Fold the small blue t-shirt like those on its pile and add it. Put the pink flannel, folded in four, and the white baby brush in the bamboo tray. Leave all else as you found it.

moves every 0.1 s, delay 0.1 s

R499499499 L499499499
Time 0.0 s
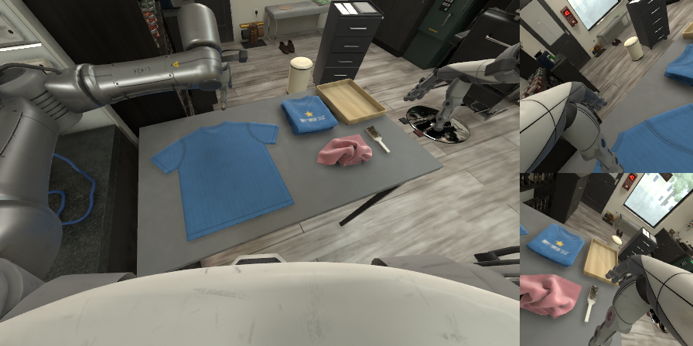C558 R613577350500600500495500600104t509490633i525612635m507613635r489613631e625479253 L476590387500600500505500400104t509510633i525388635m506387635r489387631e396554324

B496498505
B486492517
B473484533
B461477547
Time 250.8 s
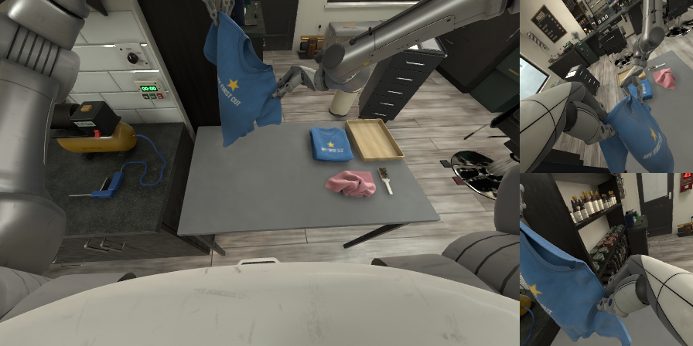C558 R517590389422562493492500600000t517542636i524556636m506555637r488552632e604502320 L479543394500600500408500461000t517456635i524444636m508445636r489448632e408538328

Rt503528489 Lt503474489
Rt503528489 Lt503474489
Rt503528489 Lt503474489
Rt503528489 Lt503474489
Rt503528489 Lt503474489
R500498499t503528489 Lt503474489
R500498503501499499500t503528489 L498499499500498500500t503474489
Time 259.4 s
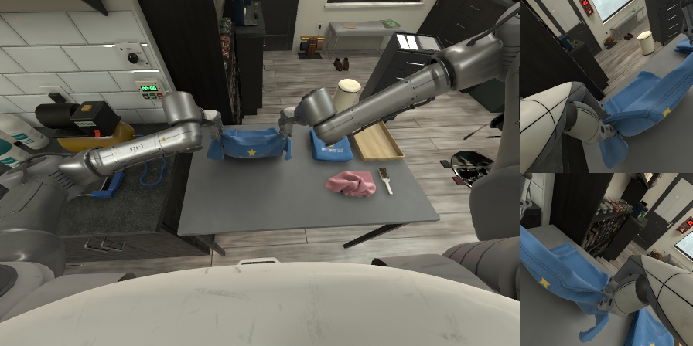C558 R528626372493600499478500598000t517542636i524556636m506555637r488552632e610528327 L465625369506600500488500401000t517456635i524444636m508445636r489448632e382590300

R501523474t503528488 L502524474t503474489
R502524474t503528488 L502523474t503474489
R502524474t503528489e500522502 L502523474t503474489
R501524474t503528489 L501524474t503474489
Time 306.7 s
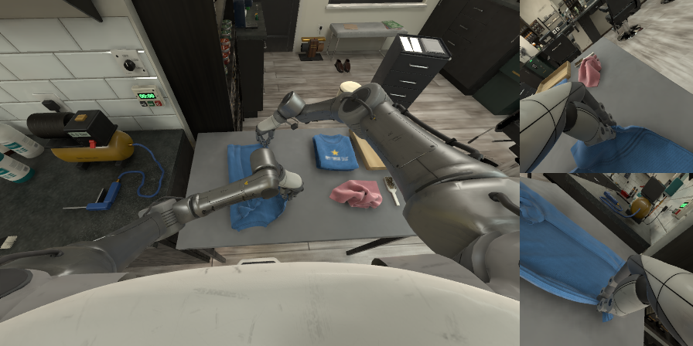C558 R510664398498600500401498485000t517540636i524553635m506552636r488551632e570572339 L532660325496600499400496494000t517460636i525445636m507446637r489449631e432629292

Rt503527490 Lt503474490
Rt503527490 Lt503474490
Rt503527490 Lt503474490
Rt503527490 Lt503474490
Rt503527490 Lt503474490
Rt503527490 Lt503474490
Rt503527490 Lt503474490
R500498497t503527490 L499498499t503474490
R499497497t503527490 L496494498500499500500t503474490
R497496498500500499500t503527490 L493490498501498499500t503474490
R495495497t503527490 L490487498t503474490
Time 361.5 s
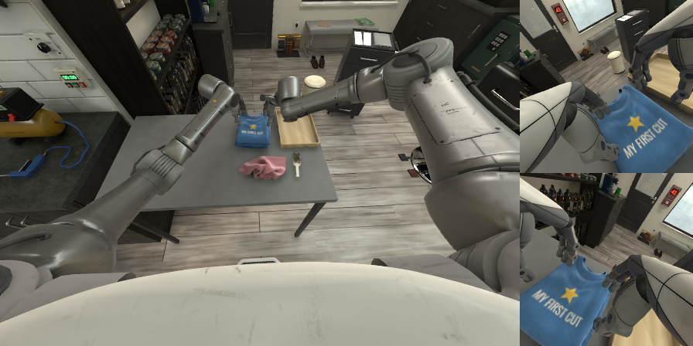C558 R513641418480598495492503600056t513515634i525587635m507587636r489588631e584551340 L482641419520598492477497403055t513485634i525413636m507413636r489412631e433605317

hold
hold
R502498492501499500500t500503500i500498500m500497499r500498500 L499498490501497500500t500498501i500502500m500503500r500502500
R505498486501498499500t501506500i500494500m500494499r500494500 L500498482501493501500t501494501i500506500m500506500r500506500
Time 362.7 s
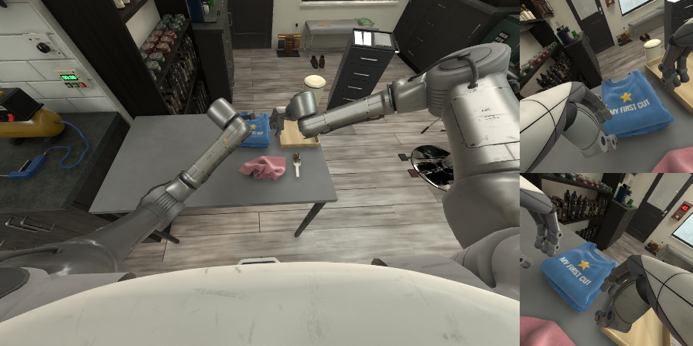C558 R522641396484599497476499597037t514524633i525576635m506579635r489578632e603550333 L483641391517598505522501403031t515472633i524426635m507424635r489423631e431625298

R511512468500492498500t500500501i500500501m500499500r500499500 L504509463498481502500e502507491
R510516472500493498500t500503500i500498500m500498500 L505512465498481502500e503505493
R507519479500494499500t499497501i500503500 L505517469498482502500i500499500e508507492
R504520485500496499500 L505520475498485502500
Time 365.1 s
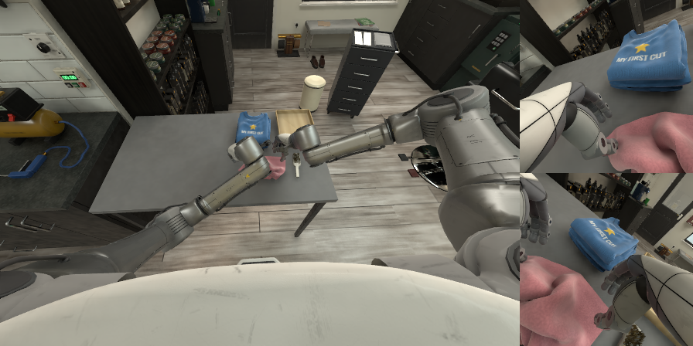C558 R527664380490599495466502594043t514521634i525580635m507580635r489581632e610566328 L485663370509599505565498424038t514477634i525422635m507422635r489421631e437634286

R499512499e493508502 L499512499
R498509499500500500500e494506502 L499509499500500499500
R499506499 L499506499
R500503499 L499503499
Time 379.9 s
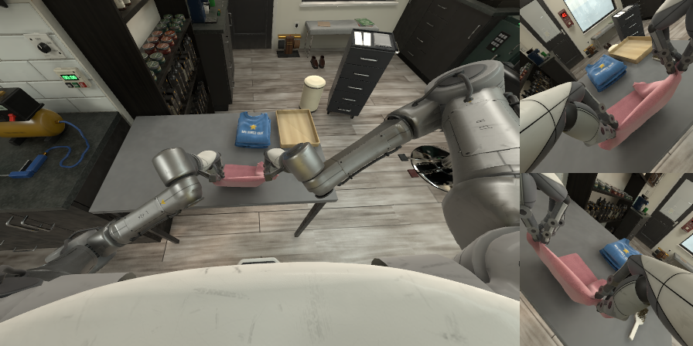C558 R513639339492600497466500594000t517540635i529555636m507557636r489552632e607556331 L466639337509600498480500402000t517458635i529449635m507446637r489449632e391626267

R501482514t503527489 L499479514t503474489
R501479516t503527489 L499475517t503474489
R502478518t503527489e503474499 L499473518t503474489
R501477519t503527489 L500473519t503477491i496506497e502484529
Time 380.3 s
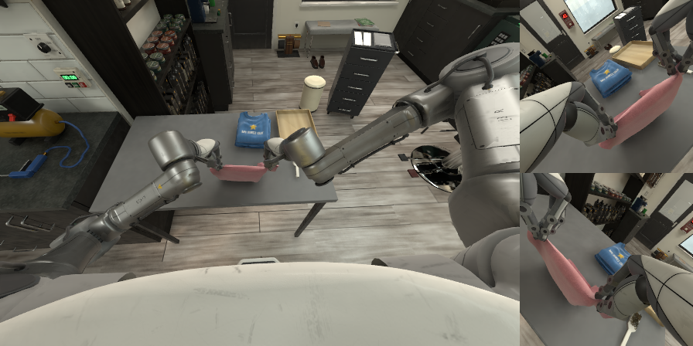C558 R513632345492600497466500594000t517540635i529555636m507557636r489552632e608549331 L466631343509600498480500402000t517458635i526453633m507445637r489449632e392622275

R501478520t503527489 L500473520t502481493i496505498m499509496
R501478521t503527489 L501473521t502478491i496506497m499510495
R502479520t503527489 L501475521t503476490i496508496
R502479520t503527489 L501475521t503475490i496510495m498511495
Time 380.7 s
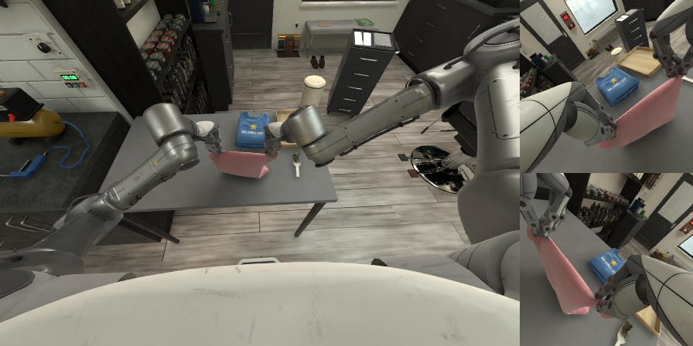C558 R514622354492600497466500594000t517540635i529555636m507557636r489552632e609539330 L467619352509600498480500402000t517458635i525451634m508445637r489449632e393616287

R502480521t503527489 L501475522t503475490
R502481522t503527489 L502475522t503475490i497511495
R503482523t503527489e496483498 L502476523t503475490
R503483523t503527489e496482498 L502476523t503475490
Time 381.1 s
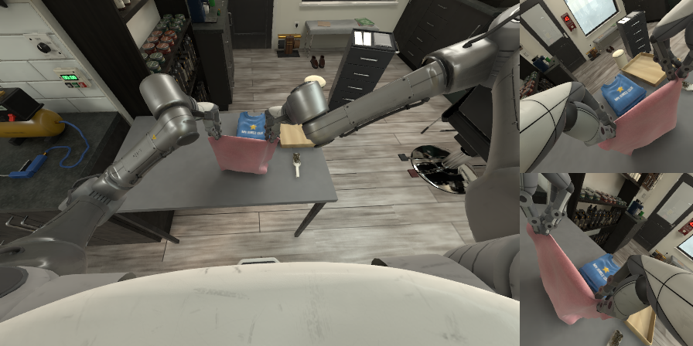C558 R514615362492600497466500594000t517540635i529555636m507557636r489552632e609531329 L467610361509600498480499402000t517458635i524450634m507445637r489449632e396609297

R503484523t503527489 L502477522t503475489
R503485522t503527489 L502479521t503475489
R502487519t503527489 L503483518t503475489
R502491514t503527489 L502487514t503476490
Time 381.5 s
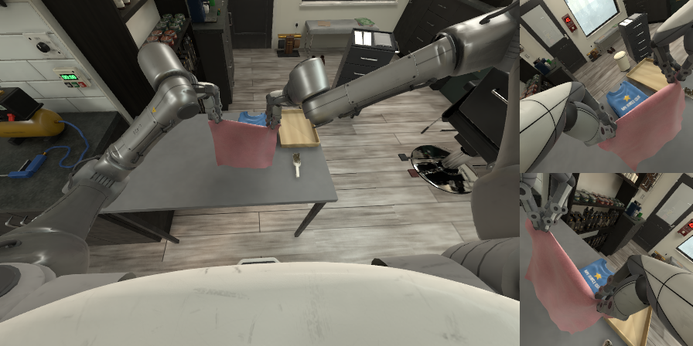C558 R515608373492600497466500594000t517540635i529555636m507557636r489552632e608524328 L468600371509600498480499402000t517457635i525451634m507445637r489449632e399602306

R502494509t503527489 L501491509t503476490
Rt503527489 L500495504t503476490
Rt503527489 Lt503476490
Rt503527489 Lt503476490
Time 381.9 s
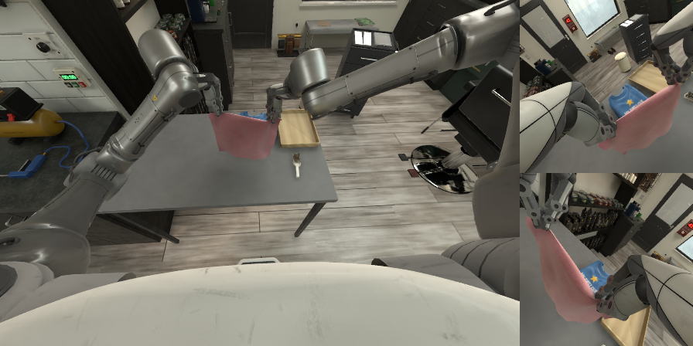C558 R515606377492600497466500594000t517540635i529555636m507557636r489552632e608522327 L469597375509600498480499402000t517457635i525451634m507445637r489449632e401598309

Rt503527489 Lt503476490
Rt503527489 L500500499t503476490
Rt503527489 Lt503476490
Rt503527489 Lt503476490
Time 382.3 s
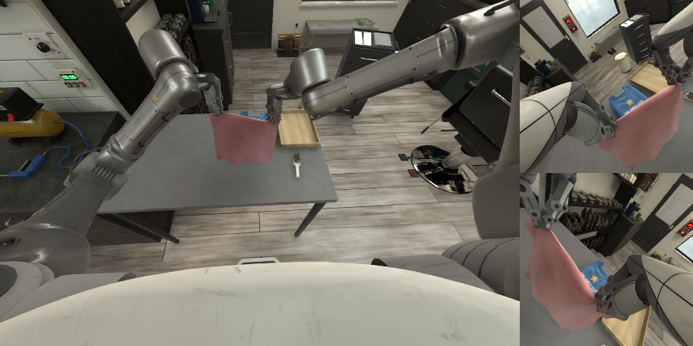C558 R515606377492600497466500594000t517540635i529555636m507557636r489552632e608522327 L469597375509600498480500402000t517457635i525451634m507445637r489449632e401598310

Rt503527489 Lt503476490
Rt503527489 Lt503476490
Rt503527489 Lt503476490
Rt503527489 Lt503476490
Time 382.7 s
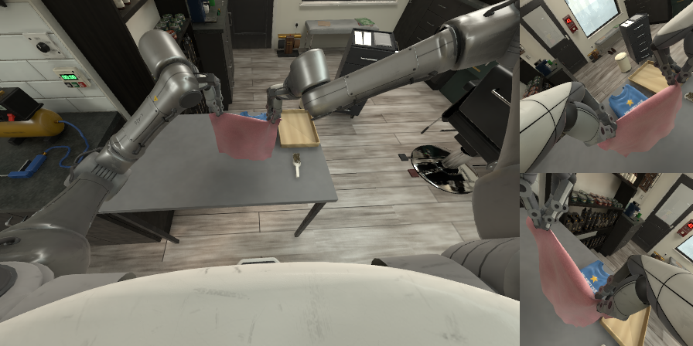C558 R515606377492600497466500594000t517540635i529555636m507557636r489552632e608522327 L469597375509600498480500402000t517457635i525451634m507445637r489449632e401599309

Rt503527489 Lt503476490
Rt503527489 Lt503476490
R500499499t503527489 Lt503476490
Rt503527489 Lt503476490
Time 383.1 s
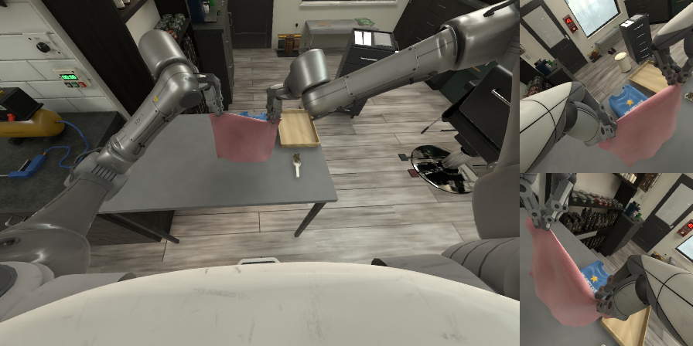C558 R515606377492600497466500594000t517540635i529555636m507557636r489552632e608522327 L469597375509600498481500402000t517457635i525451634m507445637r489449632e401599309

Rt503527489 Lt503476490
Rt503527489 Lt503476490
Rt503527489 Lt503476490
Rt503527489 Lt503476490
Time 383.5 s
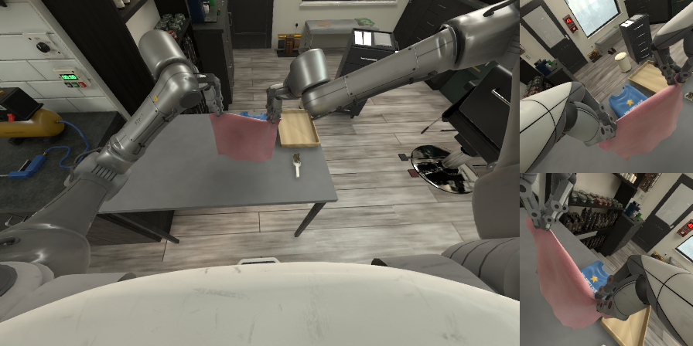C558 R515606377492600497466500594000t517540635i529555636m507557636r489552632e608522327 L469597375509600498481500402000t517457635i525451634m507445637r489449632e401599309

Rt503527489 Lt503476490
Rt503527489 Lt503476490
Rt503527489 Lt503476490
Rt503527489 Lt503476490
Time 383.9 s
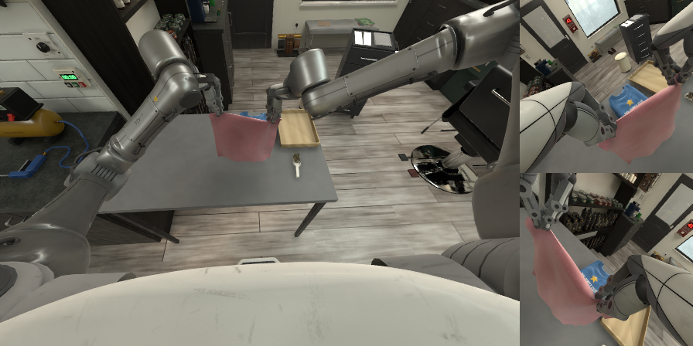C558 R515606377492600497466500594000t517540635i529555636m507557636r489552632e608522327 L469597375509600498481500402000t517457635i525451634m507445637r489449632e401599309

Rt503527489 Lt503476490
Rt503527489 Lt503476490
Rt503527489 Lt503476490
Rt503527489 Lt503476490
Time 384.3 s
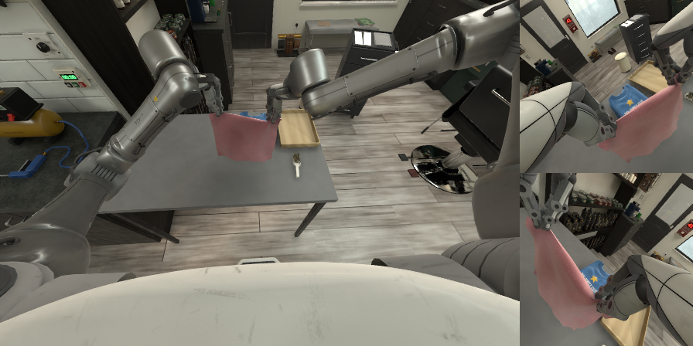C558 R515606377492600497466500594000t517540635i529555636m507557636r489552632e608522327 L469597375509600498481500402000t517457635i525451634m507445637r489449632e401599309

Rt503527489 Lt503476490
Rt503527489 Lt503476490
R501501500t503527489 L500500500t503476490
R500503503t503527489 L501503503t503476490
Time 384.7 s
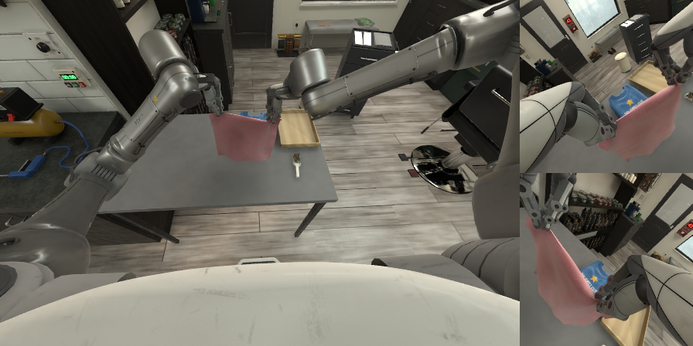C558 R515606377492600497466500594000t517540635i529555636m507557636r489552632e608522327 L469597375509600498481500402000t517457635i525451634m507445637r489449632e401599309

R500507505t503527489 L502508505t503476490
R500510506t503527489 L502512506t503476490
R498513504t503527489 L500516504t502478491i496509496m499511495
R494515498t503527489 L496518499t502481493i497507497m499510495
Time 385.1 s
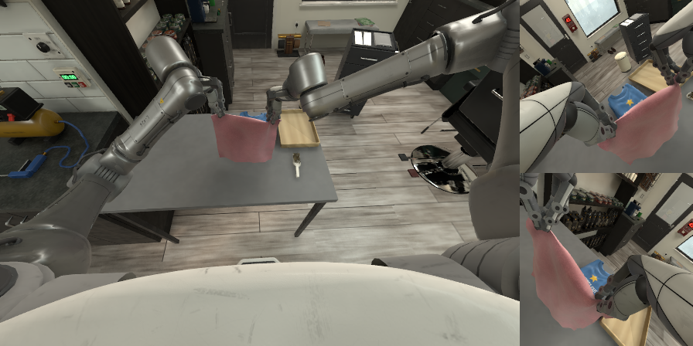C558 R515609379492600497466500594000t517540635i529555636m507557636r489552632e607525328 L470600377509600498481500402000t517457635i525451634m507445637r489449632e402600309

R491516492t503527489e490514508 L492519495t501487496i498505498m499508496
R489514489t503527489e492512507 L490518491t501488496
R489512486t503527489i493486494e493511506 L489517489t501488496
R491510484t503527489 L490516486t501487496
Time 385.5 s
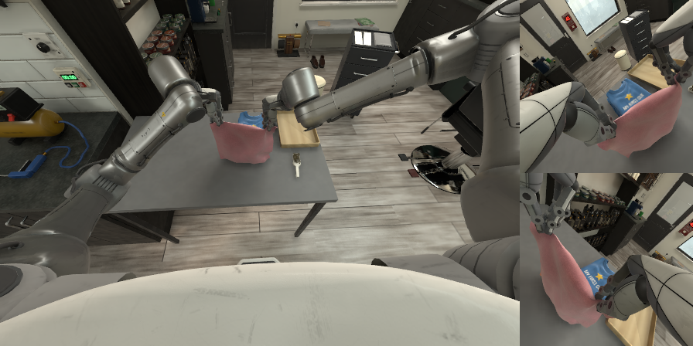C558 R512616377492600497466500594000t517540635i529554636m507557637r489552632e604530331 L467608376509600498481500402000t517458635i525450634m507445637r489449632e399604304

R492509482t503527489 L491514484t501487496
R493509481t503527489i494484493 L492513482t501487495
R493509480t503527489 L492513481t501487495
R494510481t503527489 L493513481t501487496
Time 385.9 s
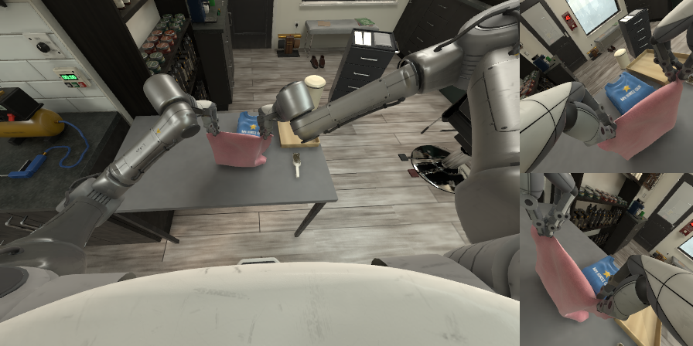C558 R508620370492600497466500594000t517541635i523557636m506556636r489552632e603534333 L463616369509600498481500402000t517458635i525450634m507445637r489449632e395609296

R495511482t503527490 L494514481t501487496
R496511482t503527490i500482493 L495515482t501487496
R497511482t503527490e495509503 L496514482t501487495i498504498
R498511481t503527490 L497514481t501487495
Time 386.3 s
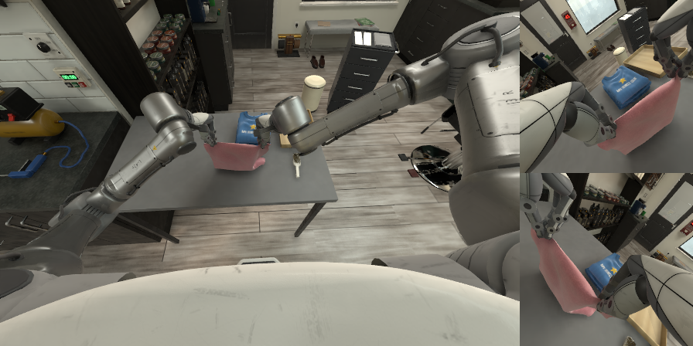C558 R506625363492600497466500594000t517541635i522558637m506556636r489552632e602540334 L460622362509600498481500402000t517458635i525450634m507445637r489449632e391613288

R498512481t503527489 L497514481t501487496
R499513481t503527489 L497515481t501487496
R499512482t503527489 L498514481t501487496
R499512483t503527489 L499514481t501487496
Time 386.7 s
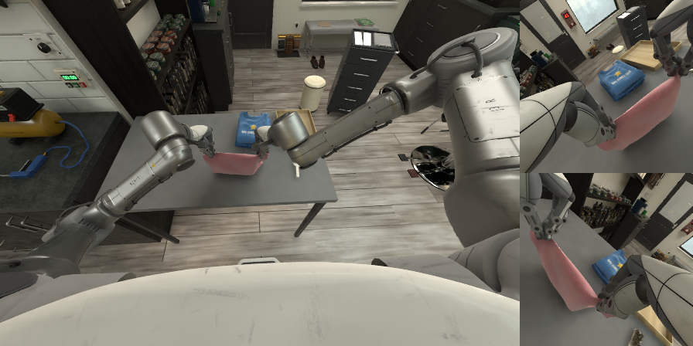C558 R505631355492600497466500594000t517541635i522558637m506556636r489552632e600545335 L459629354509600498481500402000t517459635i524451634m507445637r489449632e389617280

R499511483t503527489 L499514481t501487496
R500512482t503527489e496514501 L499514481t501487496
R500512482t503527489e496513501 L499514481t501487496
R500512482t503527489e498515500 L500514481t501487496
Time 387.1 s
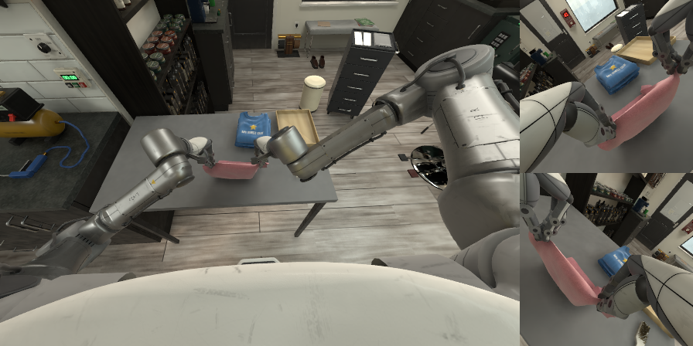C558 R505636348492600497466500594000t517541635i522558637m506556636r489552632e600551335 L459635347509600498481500402000t517459635i524451634m507445637r489449632e388621272

R501512483t503527489e498513500 L500514483t501487496
R501511484t503527489 L501513484t501487496
R501510486t503527489 L501511485t501487496
R501507490t503527489 L501507489t501487496
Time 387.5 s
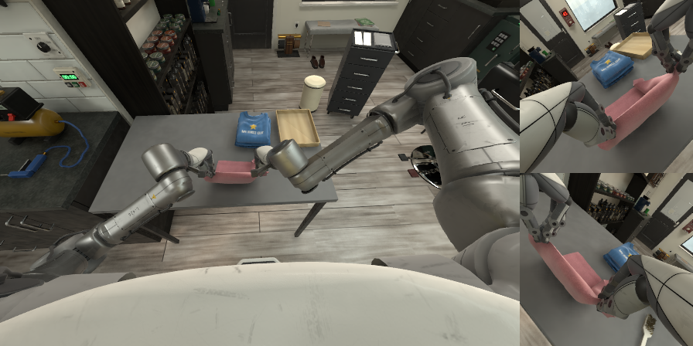C558 R505641342492600497466500594000t517541635i522558637m506556636r489552632e599556335 L459640340509600498481500402000t517459635i524451634m507445637r489449632e387624264

R501504493t503527489 L500505492t501487496
R501502496t503527489 Lt501487496
Rt503527489 Lt501487496
Rt503527489 Lt501487496
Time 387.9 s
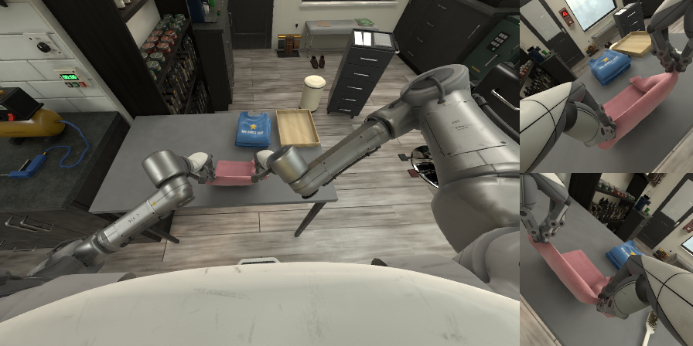C558 R505642340492600497466500594000t517541635i522558637m506556636r489552632e598560335 L459642338509600498481500402000t517459635i524451634m507445637r489449632e387625260

Rt503527489 Lt501487496
Rt503527489 Lt501487496
R501500498t503527489 L501500498t501487496
R501502496t503527489 L501503496t501487496
R502505492t503527489 L502506492t501487496
R503508488t503527489 L502509489t501487496
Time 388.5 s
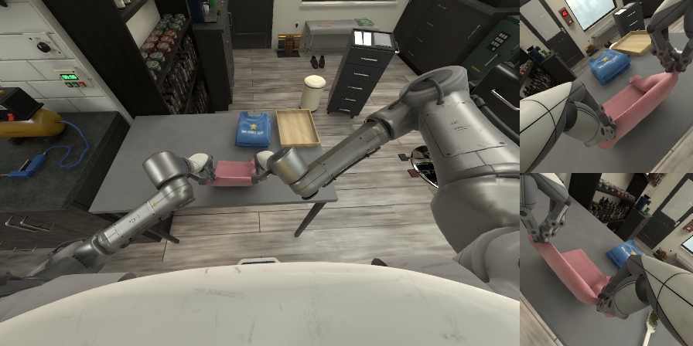C558 R505643339492600497466500594000t517541635i522558637m506556636r489552632e598560335 L459643337509600498481500402000t517459635i524451634m507445637r489449632e387625259

R504512486t503527489 L503511486t501487496
R504514485t503527489e499515497 L504513484t501487496
R505515484t503527489e500514497 L505514484t501487496
R505516484t503527489e501516496 L505516485t501487496
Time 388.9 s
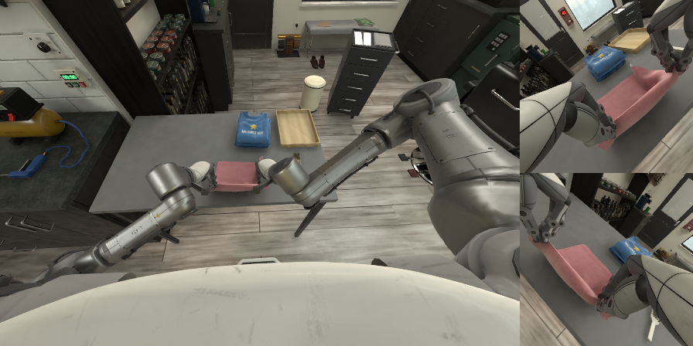C558 R506649333492600497466500594000t517541635i522558637m506556636r489552632e598566334 L460648331509600498481500402000t517459635i524451634m507445637r489449632e387627253

R505517485t503527489e502517495 L505517485t501487496
R506517486t503527489e502517494 L505517485t501487496
R506517485t503527489e502517494 L505517485t501487496
R506517486t503527489e502517494 L505517486t501487496
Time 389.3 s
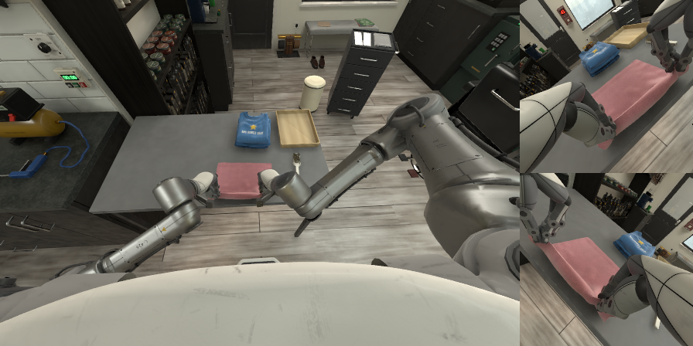C558 R508656328492600497466500594000t517541635i522558637m506556636r489552632e599573332 L462656325509600498481500402000t517459635i524451634m507445637r489449632e389630246

R505517487t503527489e501516494 L505517486t501487496
R504515488t503527489e501515494 L504515488t501487496
R504513489t503527489e501512495 L503513489t501487496
R503511491t503527489e501509496 L503511491t501487496
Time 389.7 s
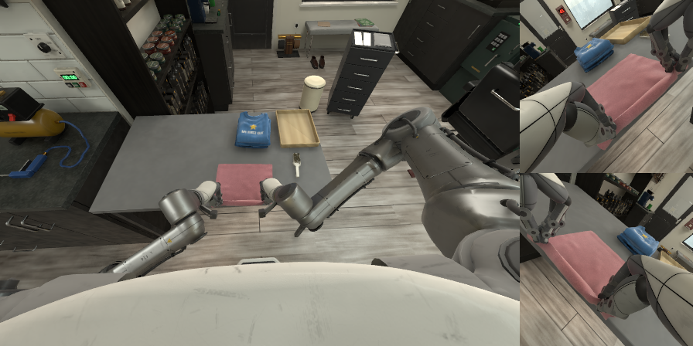C558 R510662323492600497466500594000t517541635i522558637m506556636r489552632e600580330 L464662321509600498481500402000t517459635i524451634m507445637r489449632e391632239

R502507494t503527489 L502507494t501487496
Rt503527489 Lt501487496
Rt503527489 Lt501487496
Rt503527489 Lt501487496
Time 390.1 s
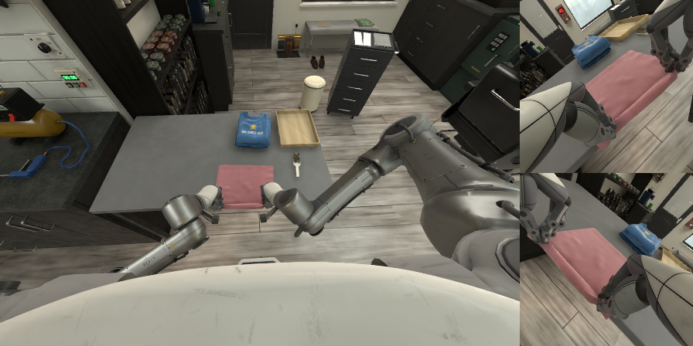C558 R510666321492600497466500594000t517541635i522558637m506556636r489552632e600583328 L464666319509600498481500402000t517459635i524451634m507445637r489449632e392632235

Rt503527489 Lt501487496
Rt503527489 Lt501487496
Rt503527489 Lt501487496
R501499499t503527489 Lt501487496
R502500499t503527489 Lt501487496
Rt503527489 Lt501487496
Rt503527489 Lt501487496
Rt503527489 Lt501487496
R500499500t503527489 Lt501487496
R500496501t503527489 L500496501t501487496
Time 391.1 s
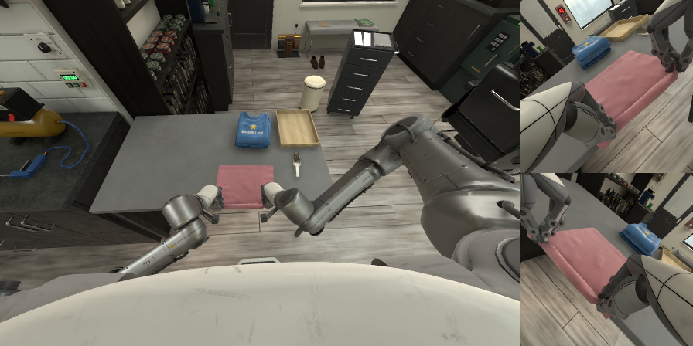C558 R511666321492600497466500594000t517541635i522558637m506556636r489552632e600583328 L464666319509600498481500402000t517459635i524451634m507445637r489449632e392632235

R500492502t503527489 L500491502t501487496
R501487504t503527489 L500486505t501487496
R501484506t503527489 L500483508t501487496
R500482510t503527489e502481506 L500481513t501487496e497497524
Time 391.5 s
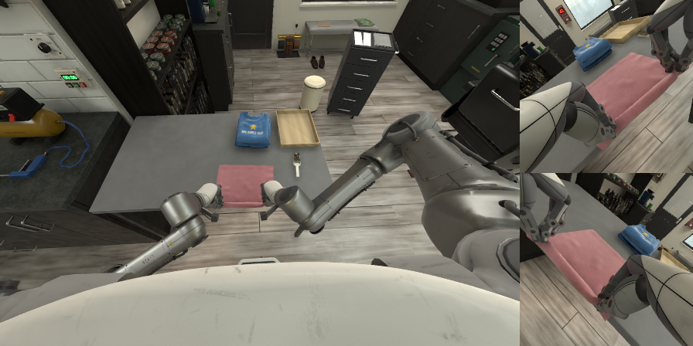C558 R511663322492600497466500594000t517541635i522558637m506556636r489552632e601581329 L464663320509600498481500402000t517459635i524451634m507445637r489449632e392632238

R501482514t503527489e503477507 L500482517t501487496
R501483517t503527489e502477506 L499483521t502486495i499505498
R501485519t503527489 L500485523t502486495
R501488521500501500500t503527489 L500489524t502483494i498506498m499508496
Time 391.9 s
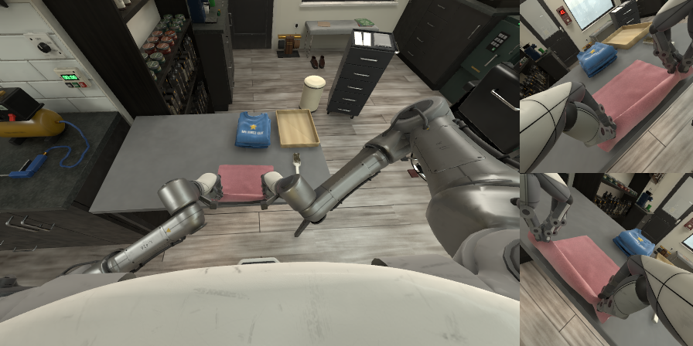C558 R511656328492600497466500594000t517541635i522558637m506556636r489552632e602573331 L464655327509600498480500402000t517459635i524451634m507445637r489449632e391631248

R502492522500502500500t503527489 L500493525501501500500t502486495i499504498m500507496
R502495522500503500500t503527489 L500496525501502500500t502483495i498506498m500508496
R502497523500503500500t503527489e500490502 L500497526500502500500t502481494i498507497m500509496
R501498524501504500500t503527489e498491503 L500498526500502500500t502479492i497508496m499510495
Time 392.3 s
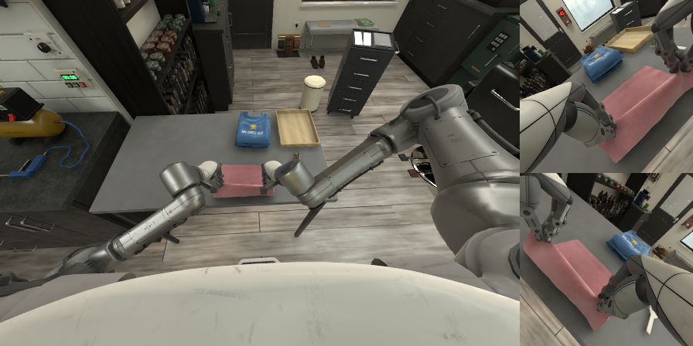C558 R511653337492600497468500595000t517541635i523558637m506556636r489552632e603567332 L464652337509600498479500402000t517458635i525450634m507445637r489449632e392629257

R501499524501504500500t503527489e498494502 L500499526t503477491i497510496
R501503522500504500500t503527489e498496502 L500502525501502500500t503475490i496511495m498512494
R502507521500503500500t503527489 L500506525501502500500t503475490
R502511520501503500500t503527489 L500511524501502500500t503476490
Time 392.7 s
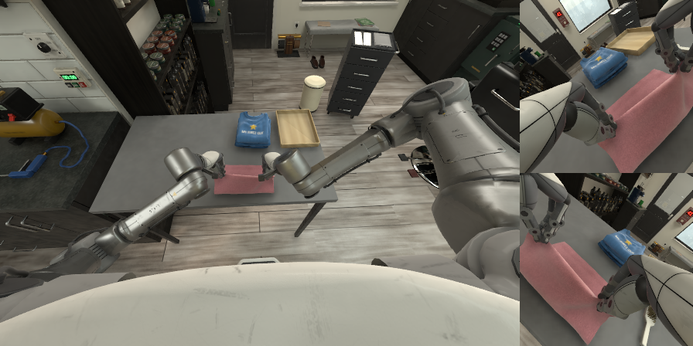C558 R511653347491600497473500596000t517541635i523558637m506556636r489552632e602564332 L465652349509600498476500403000t517457635i524450634m507444637r489449632e393627266

R502514519501503500500t503527489 L500514523t503475489i499513494
R502515516500503500500t503527489 L500515519500502500500t503475489
R502515513500503500500t503527489 L499514515t503475489
R502512509t503527489e495508500 L499512511501501500500t503474489
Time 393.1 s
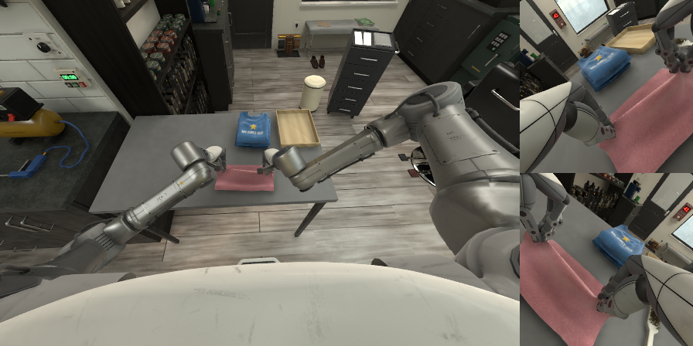C558 R511657355491600498477500597000t517541635i523558637m506556636r489552632e601567332 L465657357509600497474500403000t517458635i519449634m505445637r489449632e395626272

R502510505t503527489e495504501 L499511507501501500500t503474489
R502506502t503527489e497504500 L499507503t503474489
Rt503527489e498503500 Lt503474489
Rt503527489 L499500499t503474489
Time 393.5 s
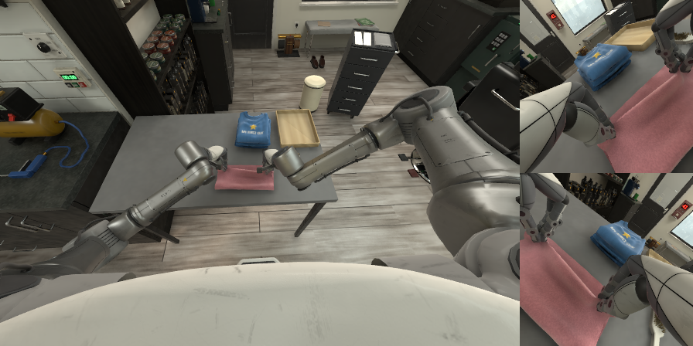C558 R512662358491600498479500598000t517541635i523558637m506556636r489552632e600569332 L465662362509600497472500404000t517459635i519449634m505446637r489449632e396626273

Rt503527489 Lt503474489
Rt503527489 Lt503474489
R501501500t503527489 L499501500t503474489
R501503502t503527489 L499502502t503474489
R501505505t503527489 L499505505t503474489
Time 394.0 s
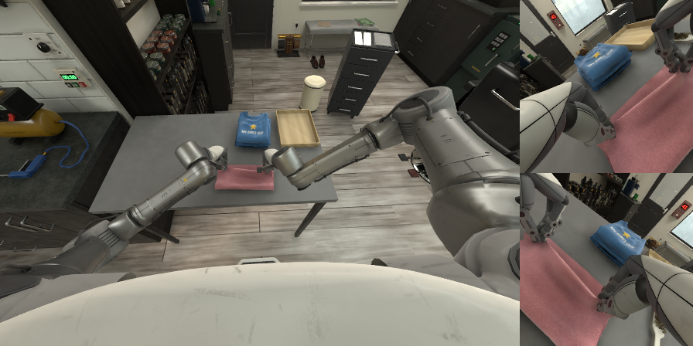C558 R512662359491600498479500598000t517541635i523558637m506556636r489552632e600569333 L465662363509600497472500404000t517459635i519449634m505446637r489449632e396626273

R502507507t503527489 L498507507t503474489
R502508507t503527489 L498508507t503474489
R501509505t503527489 L499508506t503474489
R501508503t503527489 L499508505t503474489
